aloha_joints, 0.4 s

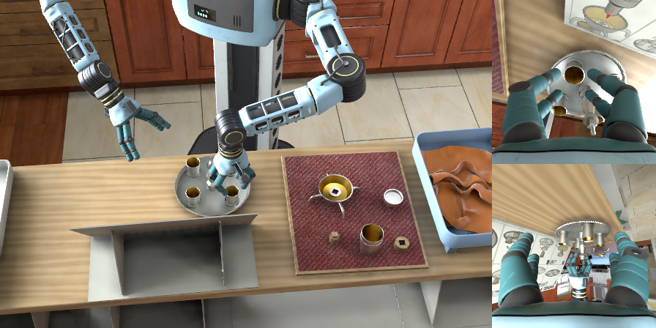R joints -66 131 41 114 140 -18 -150, 454 -79 111, 16 69 -71, -97 22 0, 112, tips 19 -66 131, 19 66 131, -19 66 131, -19 -66 131. L joints 89 43 -101 96 -92 79 8, 491 180 88, -1 0 -100, 70 -72 0, 36, tips 19 26 130, 19 -26 131, -19 -26 131, -19 26 131. Torso joints 669. Base. Camera 1494 602 1525, -58 -22 -78, -36 93 0
[1.560, 0.753, -1.761, 1.682, -1.597, 1.376, 0.134, 0.33, 0.019, 0.026, 0.130, 0.019, -0.026, 0.131, -0.019, -0.026, 0.131, -0.019, 0.026, 0.131, -1.160, 2.288, 0.719, 1.993, 2.437, -0.320, -2.611, 1.00, 0.019, -0.066, 0.131, 0.019, 0.066, 0.131, -0.019, 0.066, 0.131, -0.019, -0.066, 0.131, 0.669, 0.000, 0.000, 0.000]

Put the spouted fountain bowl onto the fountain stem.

[1.588, 0.900, -1.759, 1.792, -1.595, 1.400, -0.020, 0.79, 0.019, 0.057, 0.130, 0.019, -0.057, 0.131, -0.019, -0.057, 0.131, -0.019, 0.057, 0.131, -1.158, 2.288, 0.718, 1.995, 2.436, -0.318, -2.610, 1.00, 0.019, -0.066, 0.131, 0.019, 0.066, 0.131, -0.019, 0.066, 0.131, -0.019, -0.066, 0.131, 0.669, 0.000, 0.000, 0.000]
